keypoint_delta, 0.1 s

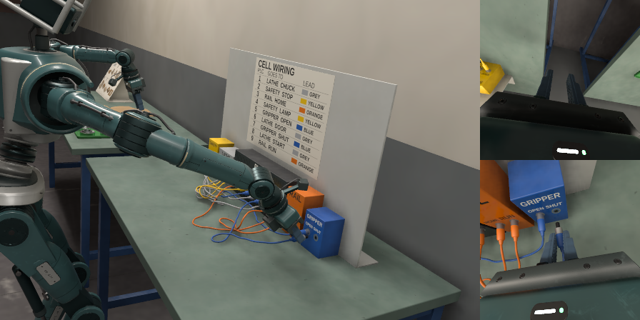R 207 507 1034, 58 75 31, 47 0 -88, 13. L -379 377 1828, 28 95 15, -47 0 88, 28. Base. Camera 572, 3 29 96, 99 -11 0

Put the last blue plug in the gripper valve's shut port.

R503506503507500489494500512 L500500500
